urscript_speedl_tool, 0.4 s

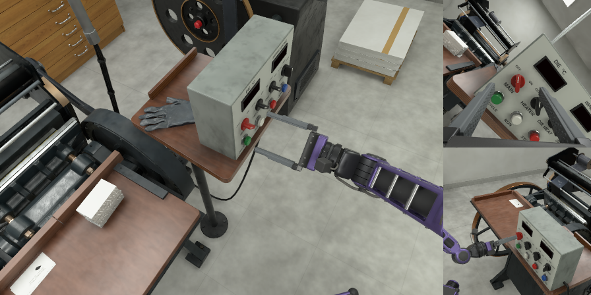R 60 591 441, -87 0 49, 35 -70 62, 80. Camera 1764, -7 82 56, 100 8 0

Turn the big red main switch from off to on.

speedl(in_tool([-0.003, 0.002, 0.010, -0.03, -0.02, 0.00]), a=5)
rq_move(0)
